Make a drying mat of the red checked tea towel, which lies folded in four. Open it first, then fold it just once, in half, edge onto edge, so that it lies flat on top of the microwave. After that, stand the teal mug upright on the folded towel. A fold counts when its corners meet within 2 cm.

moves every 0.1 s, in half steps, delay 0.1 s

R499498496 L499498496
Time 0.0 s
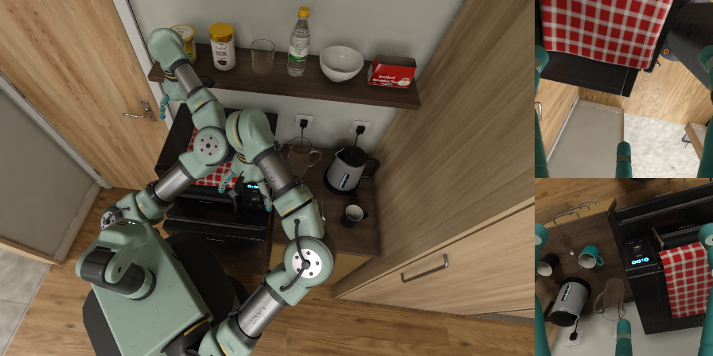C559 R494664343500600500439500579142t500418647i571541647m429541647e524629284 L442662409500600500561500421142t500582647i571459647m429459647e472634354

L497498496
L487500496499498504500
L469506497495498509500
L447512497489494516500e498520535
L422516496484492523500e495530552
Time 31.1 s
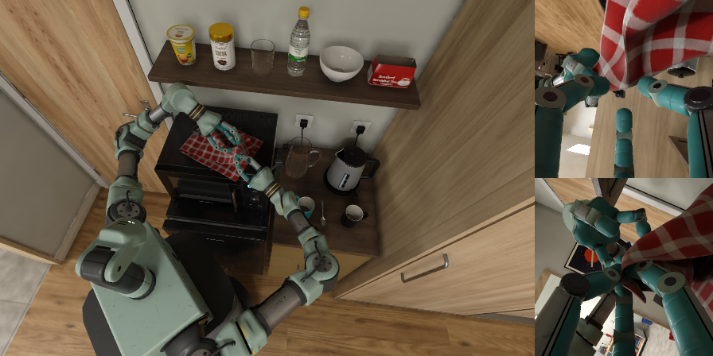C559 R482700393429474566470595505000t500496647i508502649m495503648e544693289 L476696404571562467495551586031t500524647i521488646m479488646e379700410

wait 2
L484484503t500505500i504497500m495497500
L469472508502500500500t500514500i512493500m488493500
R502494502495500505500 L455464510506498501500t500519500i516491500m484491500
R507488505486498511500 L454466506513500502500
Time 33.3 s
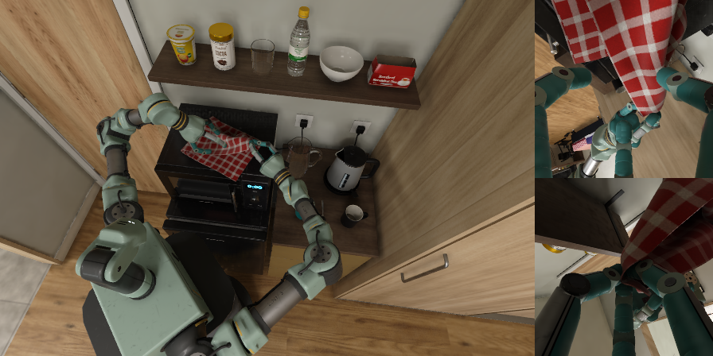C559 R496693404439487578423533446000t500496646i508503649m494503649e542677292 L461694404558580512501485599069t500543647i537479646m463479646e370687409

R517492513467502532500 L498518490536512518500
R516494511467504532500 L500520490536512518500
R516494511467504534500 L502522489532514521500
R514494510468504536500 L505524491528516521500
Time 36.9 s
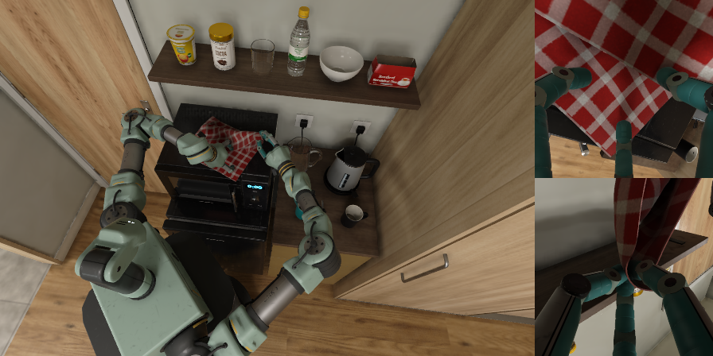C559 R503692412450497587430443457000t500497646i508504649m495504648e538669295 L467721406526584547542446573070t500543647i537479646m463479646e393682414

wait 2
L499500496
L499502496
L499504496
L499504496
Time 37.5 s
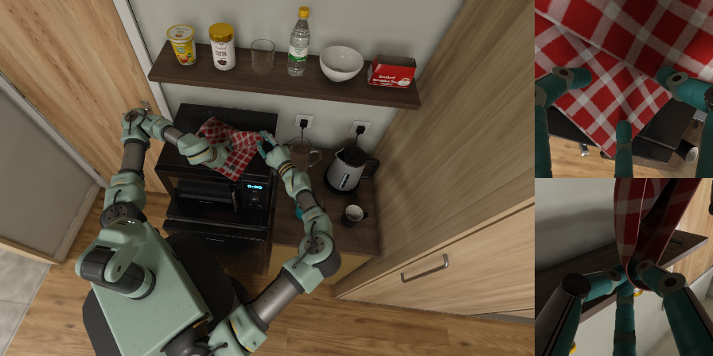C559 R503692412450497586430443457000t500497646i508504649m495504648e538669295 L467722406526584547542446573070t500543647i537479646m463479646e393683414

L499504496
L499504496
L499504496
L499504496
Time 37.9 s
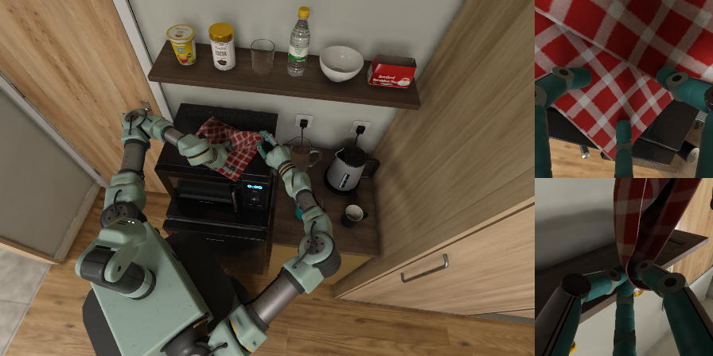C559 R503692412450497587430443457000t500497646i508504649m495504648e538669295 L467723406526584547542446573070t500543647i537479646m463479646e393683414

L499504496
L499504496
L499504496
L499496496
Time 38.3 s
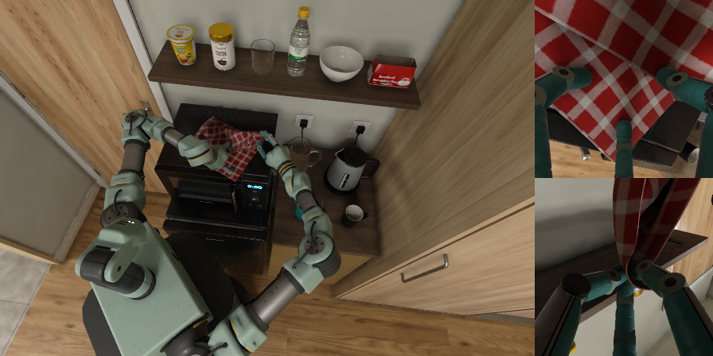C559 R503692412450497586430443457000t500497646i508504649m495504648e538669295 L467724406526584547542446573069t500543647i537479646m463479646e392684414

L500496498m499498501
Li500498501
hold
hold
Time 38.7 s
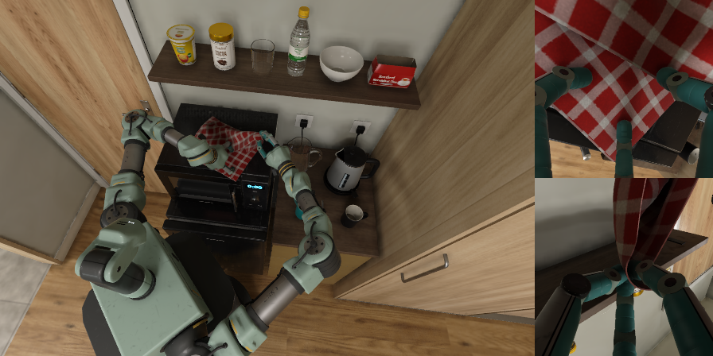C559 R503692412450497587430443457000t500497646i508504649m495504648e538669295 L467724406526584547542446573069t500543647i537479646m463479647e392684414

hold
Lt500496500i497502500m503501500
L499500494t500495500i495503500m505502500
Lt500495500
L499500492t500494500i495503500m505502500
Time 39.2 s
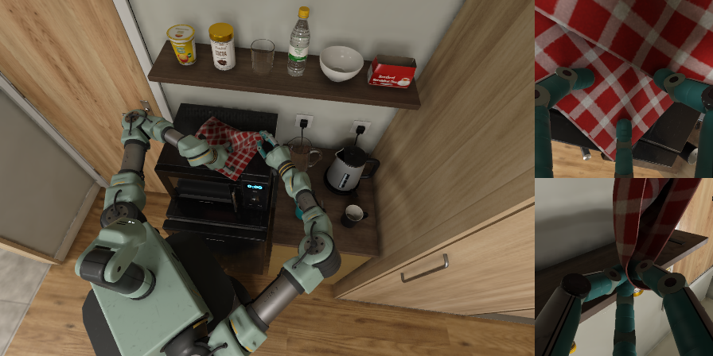C559 R503692412450497587430443457000t500497646i508504649m495504648e538669295 L467724406526584547542446573063t500540647i534481647m465480647e392684414

L499500494t500494500i495502500m505502500
L499500492t500494500i495502500m505502500
L497500494t500494500i495502500m505502500
L497500494t500494500i495502500m505502500
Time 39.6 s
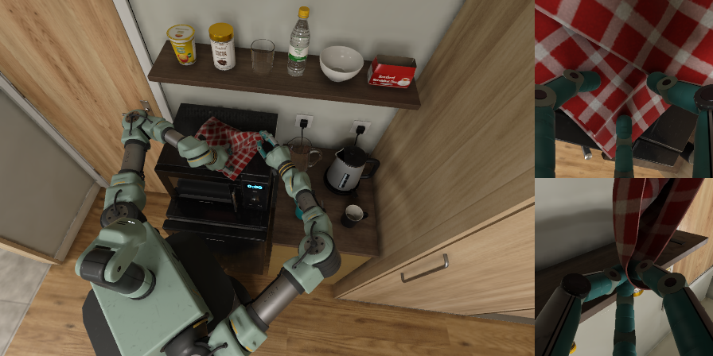C559 R503692412450497586430443457000t500497646i508504649m495504648e538669295 L467724405526584547542446573051t500533647i529484647m470483647e393684414

L497500494t500494500i495503500m505502500
L499500494t500494500i495503500m505502500
L499500494t500494500i495502500m505502500
L499500494t500494500i495502500m504502500
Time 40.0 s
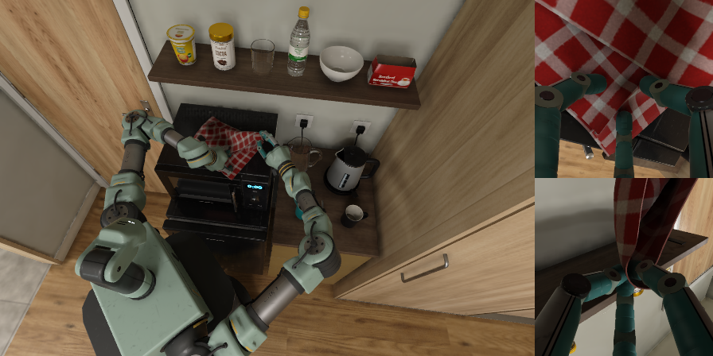C559 R503692412450497587430443457000t500497646i508504649m495504648e538669295 L467725405526584547542446573037t500525647i524487647m476486647e392684414

L497500492t500494500i495502500m504502500
Lt500494500i495503500m504502500
L497500492t500494500i495503500m504502500
Lt500494499i494503499m504502500
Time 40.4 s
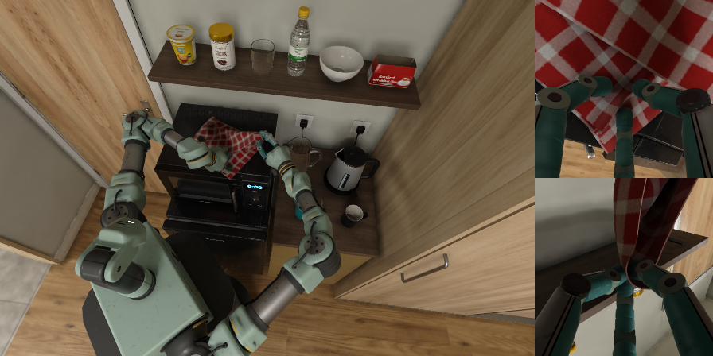C559 R503692412450497587430443457000t500497646i508504649m495504648e538669295 L466725404526584547542446573025t500518647i519490647m480489646e392684414

L499500492t500494499i494503499m505502500
Lt500494500i495502500
L499500492i495502500m505501500
L497500494t500495500i495502500m505502500
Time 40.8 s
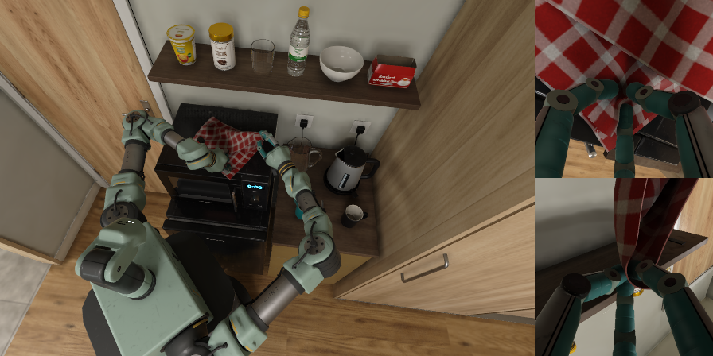C559 R503692412450497587430443457000t500497646i508504649m495504648e538669295 L466725404526584547542446573013t500511647i514493647m484492647e393684414

L497502494t500494499i494502499m505501500
L497502494t500494499i494502499m505502500
L499502494t500494499i493502499m506502499
L499502494t500495500
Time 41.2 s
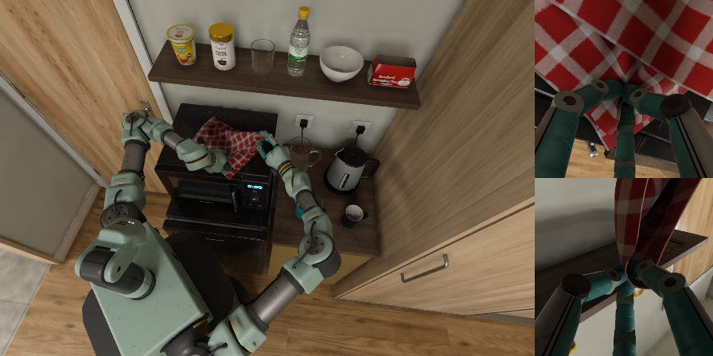C559 R503692412450497587430443457000t500497646i508504649m495504648e538669295 L466726403527584547542446573005t500506647i510496647m487494647e393684414

L499502494t500499499m505501499
L499502496500500500500t500487493i481508489m518509490
Lt500475483i468516475m532516476
Lt500468475i461520461m539520462
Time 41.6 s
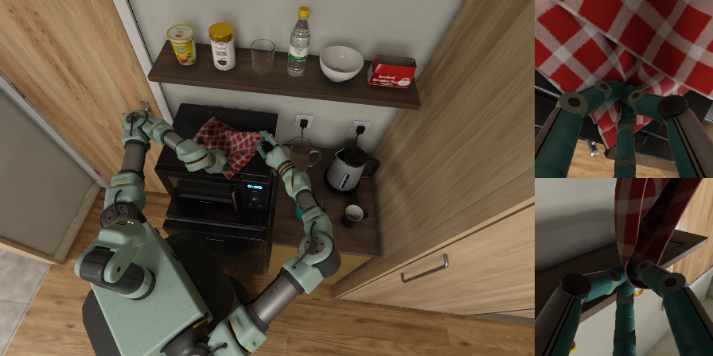C559 R503692412450497586430443457000t500497646i508504649m495504648e538669295 L466726403527584547542446573000t500503646i508498647m490497646e393684414

Li463520462m535518466
Lm534518467
Lt500472478i464521463
hold
hold
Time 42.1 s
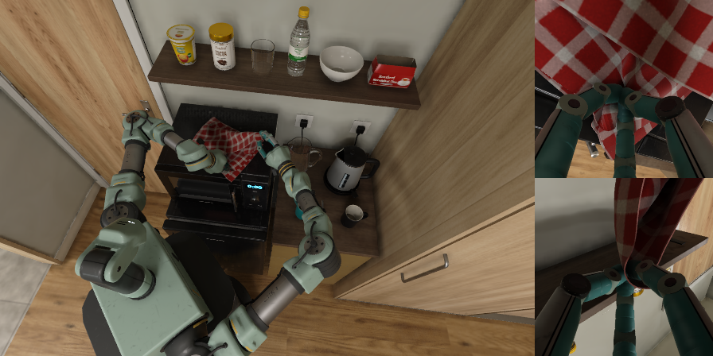C559 R503692412450497587430443457000t500497646i508504649m495504648e538669295 L466726403527584547542446573000t500501645i507496647m492498645e393685414

Lt500472477m535518466
hold
L499492496
L499480496500504500500
L497464496498508500500
L496448499498512500500
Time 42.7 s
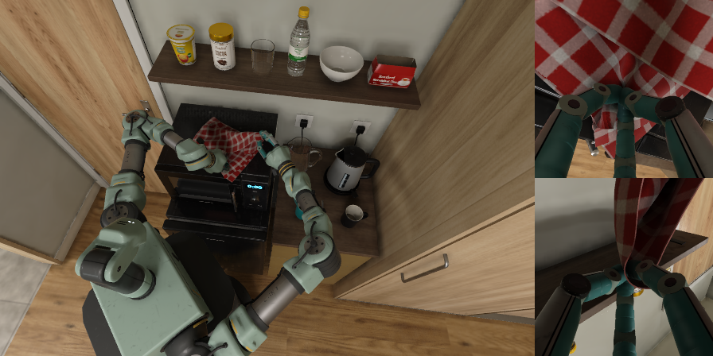C559 R503692412450497587430443457000t500497646i508504649m495504648e538669295 L466725403527584547543446572000t500501645i506495647m492498646e393684414

L492440501498518500500
L489436506498526500500
L485438509500534500500
L482438511500536500500
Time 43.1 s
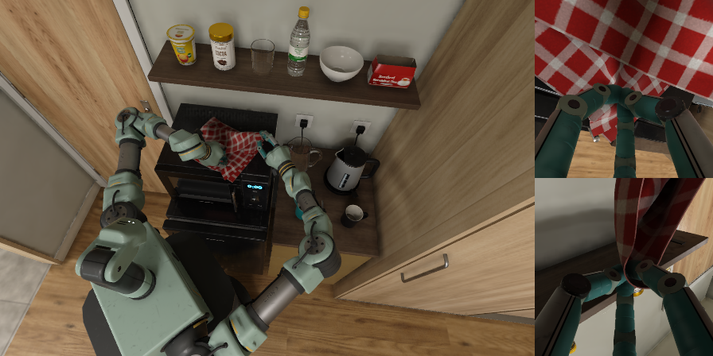C559 R503692412450497586430443457000t500497646i508504649m495504648e538669295 L464715404532585542551447567000t500501645i506495647m492498646e388681413

L482442511500534500500t500473478
L485452509500526500500
L491466504500518500500t500477482i468520470m531515473
Lt500483487i475516478m524511481
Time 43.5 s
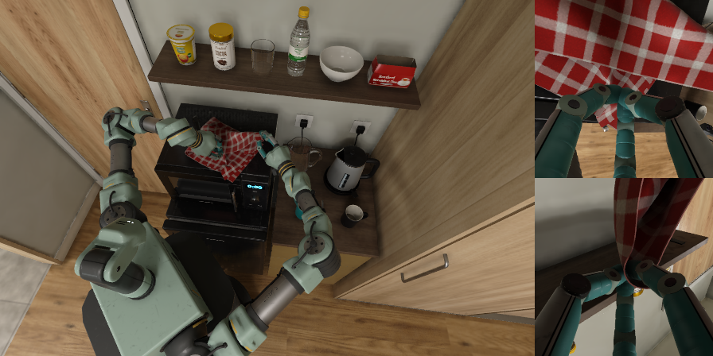C559 R503692412450497586430443457000t500497646i508504649m495504648e538669295 L462706406539585535563447557000t500501645i506495647m492498646e379679411

Lt500489492i482511486m517507488
Lt500495496i490506493m509502495
L499496496t500501499i497501498m502498499
Lt500501499
R495496497 L501498496498498500500t500503500i498500499m501497500
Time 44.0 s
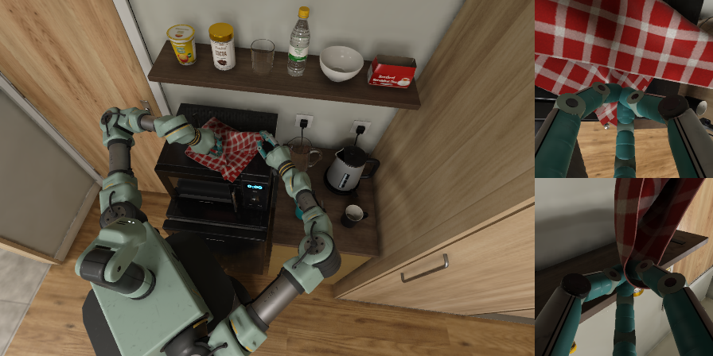C559 R503692412450497587430443457000t500497646i508504649m495504648e538669295 L462705406540585535565447555000t500504645i509495647m490496646e377678411

R494498503 L505500495493492505500t500514502i508494500m492492501
R492498510500502500500 L509502494484486511500t500527502i519487501m481487502
R491502516 L515504493477478518500t500529501i523486501m478487501
R489502518500504500500 L517506495473474521500i517490500m485491500
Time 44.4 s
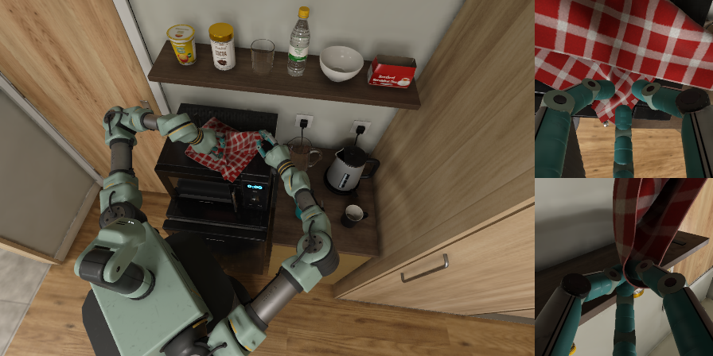C559 R503692414450497587430443458000t500497646i508504649m495504648e537669296 L462706406535588532563453561031t500523647i519487648m479487647e380678411

R487502521 L519508493472472523500i509496499m493496499
R485502521 L517510493472472523500t500502500i503499499
R483502521500504500500 L517516493472472523500
R484504525 L518526497471474521500t500499500i500501500m500501500
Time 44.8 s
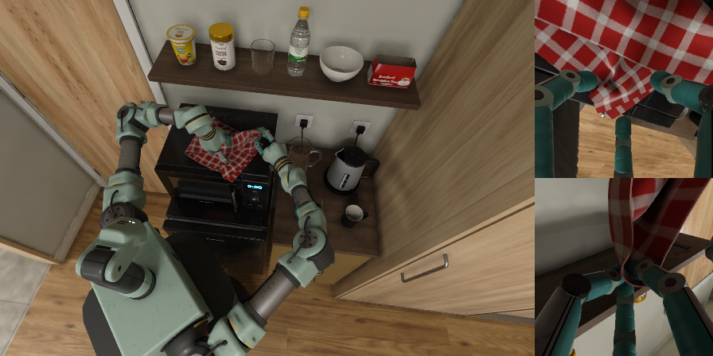C559 R501694419452497588429443459000t500497646i508504649m495504648e534671300 L465708405516597518556476579057t500537647i531481647m469481647e393675414

R480508534500506500500 L520544500471478521500
R480510536502506500500 L519554503473482519500i499501500m501501500
R481510532500506500500 L517550503478488516500t500499500i499501500
R487506521 L511534502486492511500
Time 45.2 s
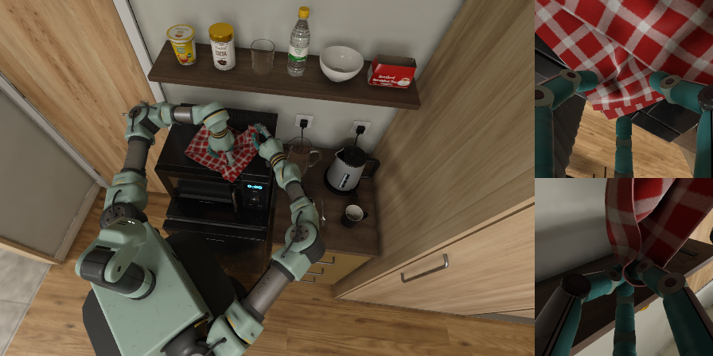C559 R498695424454497589428443461000t500497646i508504649m495505648e530674304 L468716405504600505548494587056t500536647i531482647m469482647e399677414

R493500507500504500500 L506516499
hold
hold
hold
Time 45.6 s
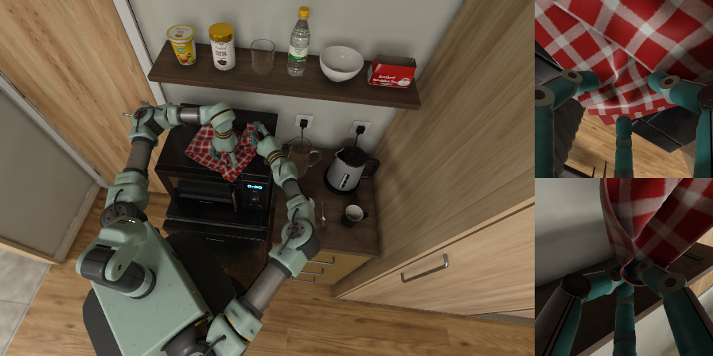C559 R497696427456497590427443462000t500497646i508504649m495505648e528675306 L469719406500600500546500589055t500535646i531482647m469482647e402679414

L499496496500500500500
hold
hold
hold
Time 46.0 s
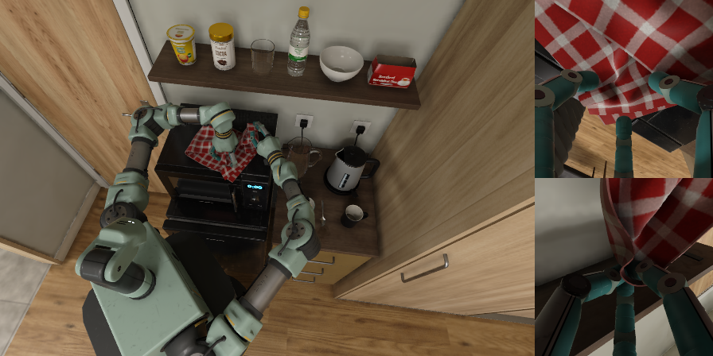C559 R497696427456497590427443462000t500497646i508504649m495505648e528676306 L469719406500600500546500589055t500535646i531482647m469482647e402679414

R505480495
R512462498502504500500
R518448501502506498500
R516448501502506498500
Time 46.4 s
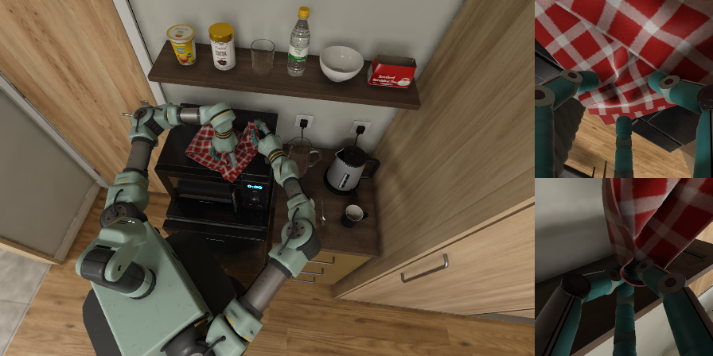C559 R498693427457496590427443463000t500497646i508504649m495505648e528674306 L469719406500600500546500589055t500535646i531482647m469482647e402679414

R512462498
hold
hold
hold
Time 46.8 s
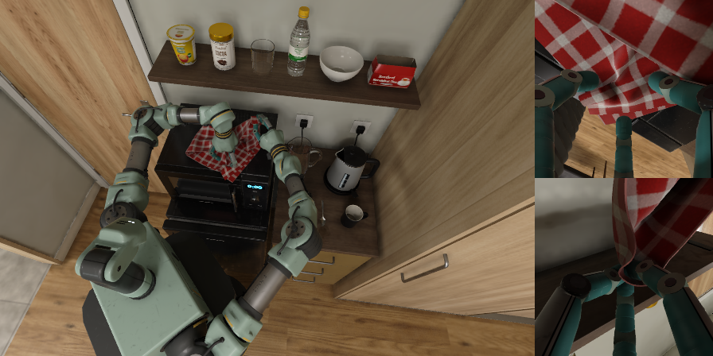C559 R501687428458497591425444464000t500497646i508504649m495505648e528670306 L469719406500600500546500589055t500535646i531482647m469482647e402679414

hold
L499498496
L499502496
L499508496
L499510496
L499512496
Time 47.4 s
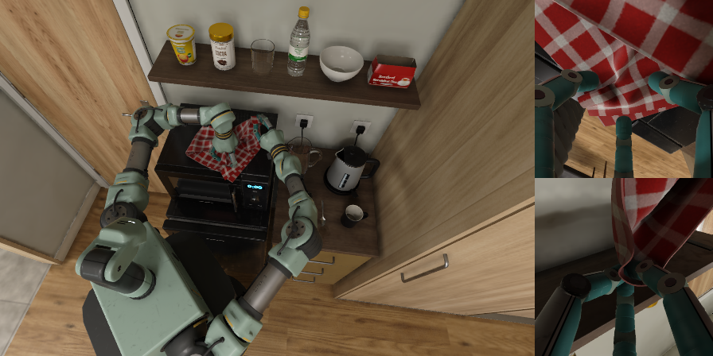C559 R501687428458497591426444464000t500497646i508504649m495505648e528670306 L469720406500600500547500589055t500535646i531482647m469482647e402680414

L500512498
L499512496
L499510496
L499510496
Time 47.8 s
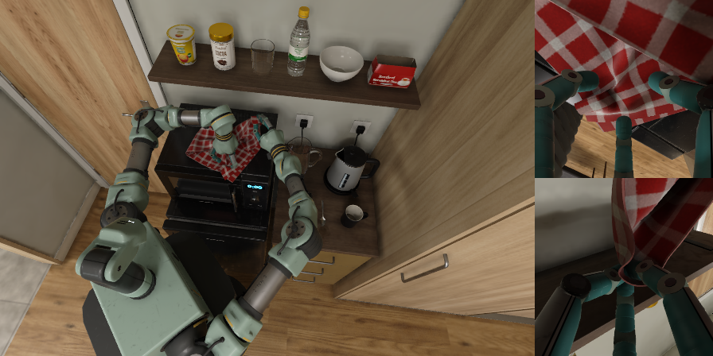C559 R501687428458497591426444464000t500497646i508504649m495505648e528670306 L469723406500600500546500589055t500535646i531482647m469482647e401681414

L499508496
L499506496
L499504496
L499504496
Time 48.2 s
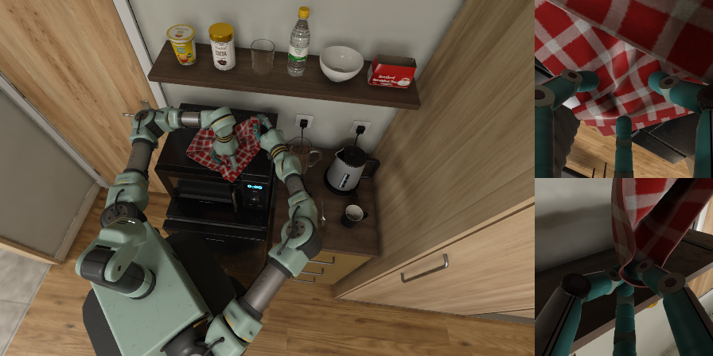C559 R501687428458497591426444464000t500497646i508504649m495505648e528670306 L469725406500600500546500589055t500535646i531482647m469482647e401682414

L499504496
L499504496
L499504496
L499504496
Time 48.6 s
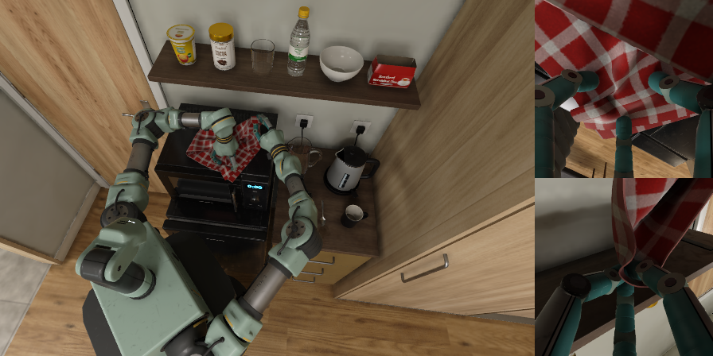C559 R501687428458497591426444464000t500497646i508504649m495505648e528670306 L469726406500600500546500589055t500535646i531482647m469482647e401683414

L499504496
L499498496
hold
hold
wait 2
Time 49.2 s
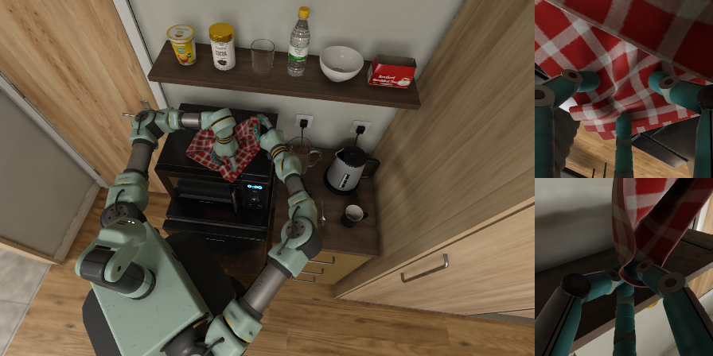C559 R501687428458497591426444464000t500497646i508504649m495505648e528670306 L469726406500600500546500589054t500535646i530483647m470482646e401683415

hold
hold
L500496498
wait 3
Lt500496500i496502500m503502500
Lt500495500i495503500m504503500
Lt500495500
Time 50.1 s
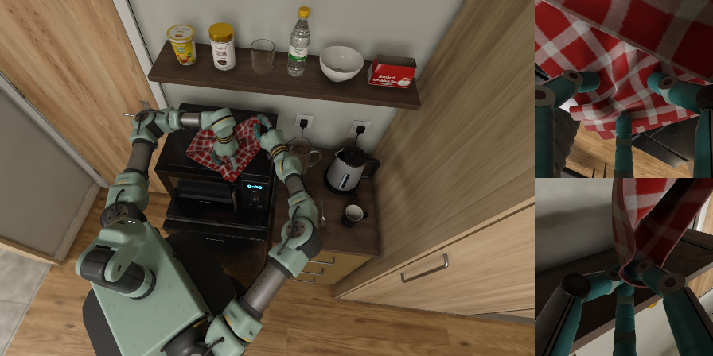C559 R501687428458497591426444464000t500497646i508504649m495505648e528670306 L469726406500600500546500589051t500533646i529483647m471483647e401683415

Lt500495500i495503500m504502500
Lt500495500i495503500m504502500
Lt500495500i495503500m504502500
Lt500495500i495503500m504502500
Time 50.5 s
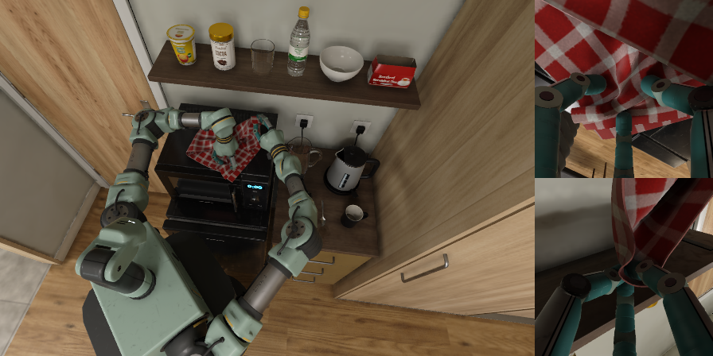C559 R501687428458497591426444464000t500497646i508504649m495505648e528670306 L469726406500600500546500589039t500526646i523486647m475486647e401683414

Lt500495500i495503500m504502500
Lt500495500i495503500m504502500
Lt500495500i495503499m504503500
Lt500495500i495503499m504503500
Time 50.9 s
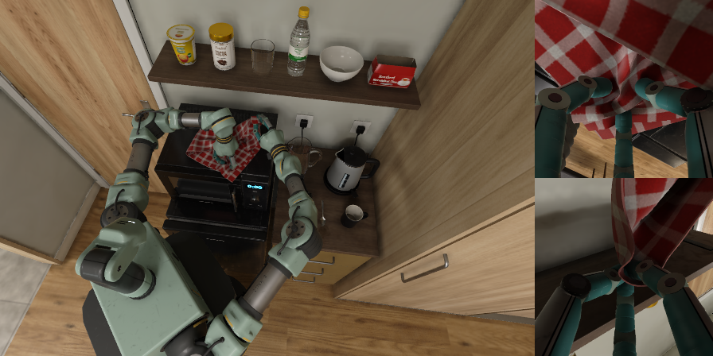C559 R501687428458497591426444464000t500497646i508504649m495505648e528670306 L469726406500600500546500589028t500520647i518489647m479488647e401683414

Lt500495500i495503500m504503500
Lt500495500m505503500
Lt500495500i496503500m505503500
Lt500495500i495503500m505503500
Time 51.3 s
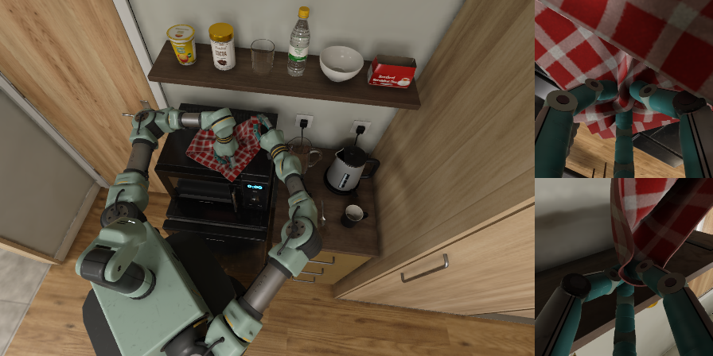C559 R501687428458497591426444464000t500497646i508504649m495505648e528670306 L469726406500600500546500589016t500515647i513492647m483491647e401683415

Lt500495500i495503500m505503500
Lt500495500i495503500m506503500
Lt500495500i494503499m506503499
L499498496t500494500i493503499m507504499
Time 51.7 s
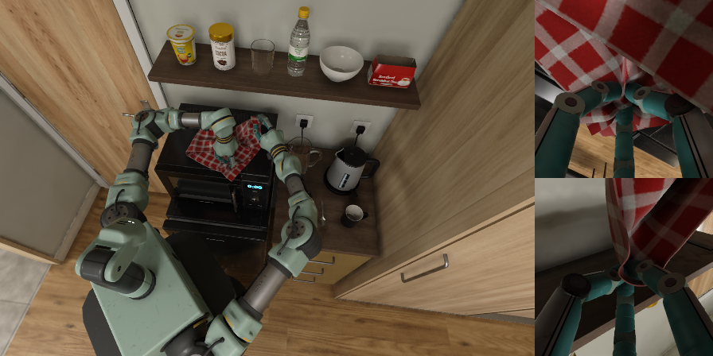C559 R501687428458497591426444464000t500497646i508504649m495505648e528670306 L469726406500600500546500589007t500509648i509495648m487493648e401683414

Lt500493499i493504498m503502498
Lt500491496i488506494m512507494
Lt500478487i473516480m528516481
Lt500468476i462523463m539522466
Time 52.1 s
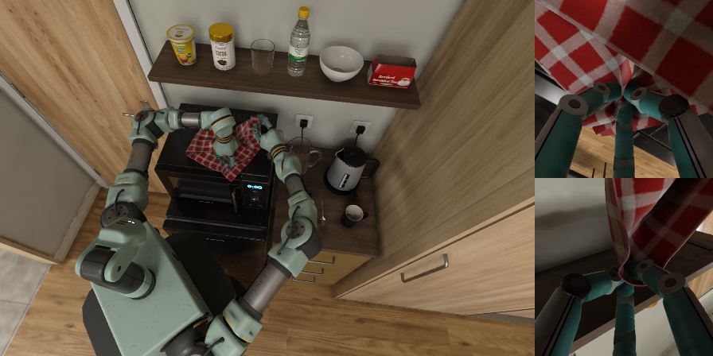C559 R501687428458497591426444464000t500497646i508504649m495505648e528670306 L469726406500600500546500589004t500508648i508494649m489494648e401683414

Lt500466473i460524458m540522461
Lm539522462
Li461524459
Lt500467474
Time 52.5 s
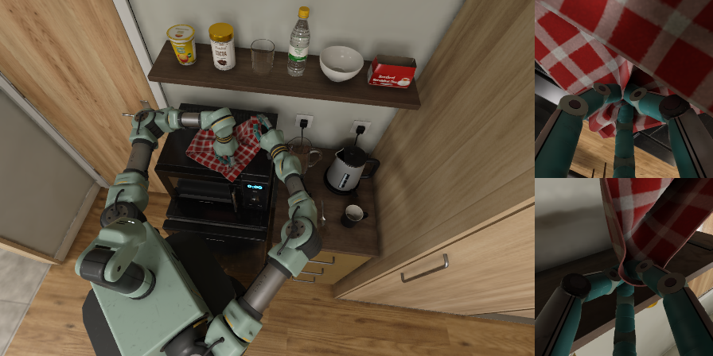C559 R501687428458497591426444464000t500497646i508504649m495505648e528670306 L469726406500600500546500589001t500507648i507495648m490495647e401683415

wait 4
L499488496500502498500
L499474494501504496500
R498496490 L495456493503506491500
R497494484500502500500 L490444492504510489500
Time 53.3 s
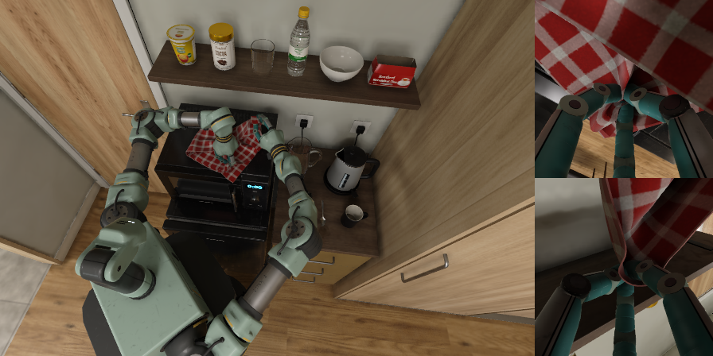C559 R501687428458497591426444464000t500497646i508504649m495505648e528670306 L469724406501600500547499588001t500507648i507495648m491496647e401682414

R498492478502506498500 L482438489505516483500
R499492472502510498500 L477436484508524478500
R501492469503512495500 L472438481510528476500
R498494466501512496500 L471442483510528476500
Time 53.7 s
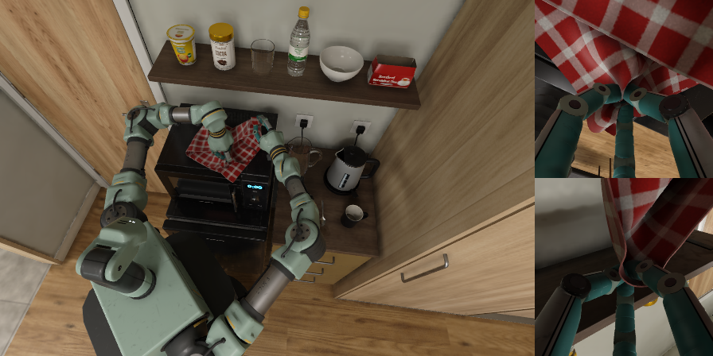C559 R501687426461497592424445466000t500497646i508504649m495505648e531670303 L467715405510599503554492584001t500507648i507494648m491496647e395679414

R497494470501508496500 L475452484507524481500
R498494476502506498500 L482462489505518485500
R495494485e507508493 L490476492
Re503508495 L495488495
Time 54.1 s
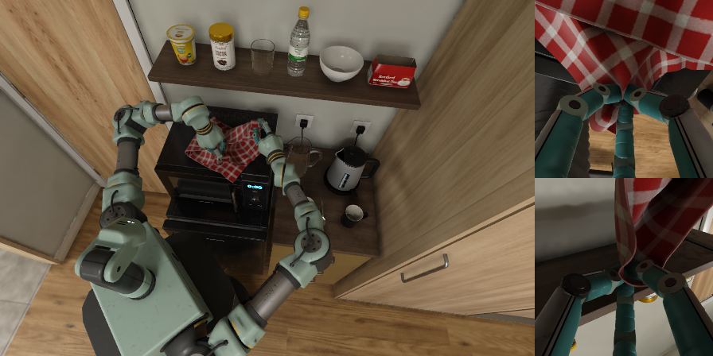C559 R501686422466497594421446470000t500497646i508504649m495505648e536673298 L463706402523597505564481574001t500507648i507494648m491496647e387678413

R497498492
L499498496
hold
hold
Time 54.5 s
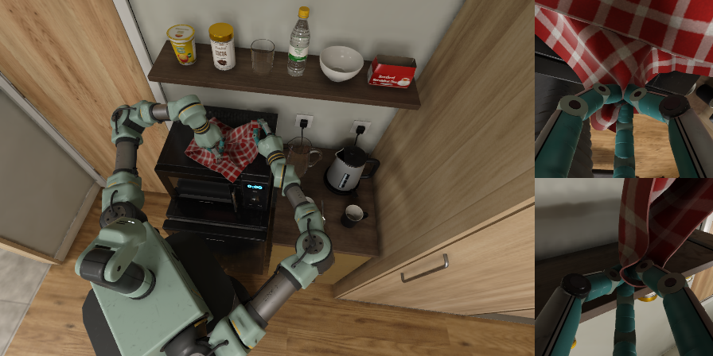C559 R501686421467496594421447470000t500497646i508504649m495505648e536673298 L462705402525597505565479573001t500507648i507494648m491496647e386677413

hold
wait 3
R497482480497504509500 L487480494505504493500
R494468465495506517500 L472462491507506484500
R494448444491510530500 L453436486510510476500
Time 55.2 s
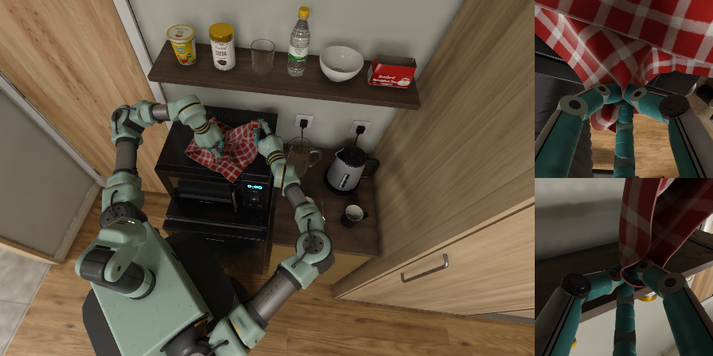C559 R501686421467496594421446470000t500497646i508504649m495505648e536673298 L462705402525597505565479573001t500507648i507494648m491496647e385677413

R492438432488512537500 L440422482513512471500
R493430428485512541500e504400453 L434414481515512469500
R495430428485514543500 L434414481514512467500
R498430429486514545500 L436414483514512467500
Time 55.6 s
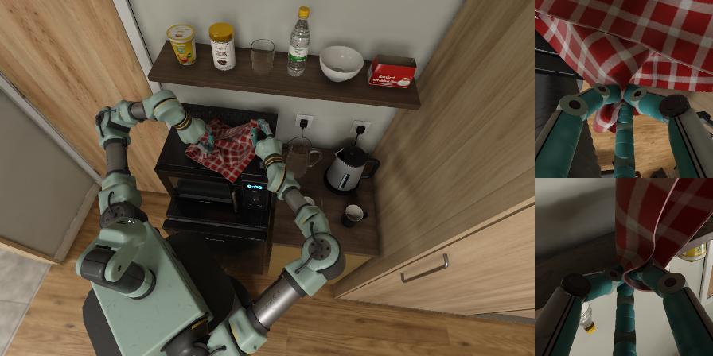C559 R501676411474496596432430479000t500498646i508504649m495505648e539658290 L454693401541591510565463567001t500507648i506494648m491496647e372676409

R498430431486514545500 L438414483514514467500
R498426433487510543500 L440412480515512469500
R497420436489508541500e494430442 L441410476515508471500
R497416436491504540500e495438440 L440406472516504473500
